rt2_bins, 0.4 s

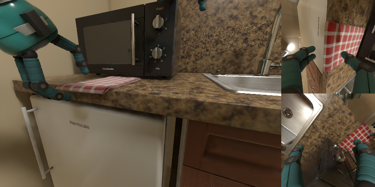R 480 -299 1149, 0 0 -100, 0 100 0, 126, tips 0 -75 146, 12 74 147, -12 74 147. L 481 10 932, 43 -41 -81, 59 -55 59, 67, tips 0 43 146, 12 -41 147, -12 -41 147. Camera 183 -36 970, 89 -38 -26, -39 -92 0

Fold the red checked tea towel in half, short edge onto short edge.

0 128 128 128 128 128 128 0 128 128 128 128 128 128 128 128 128 142 114 112 116 116 127 148 128 124 128 128 132 128 128 132 128
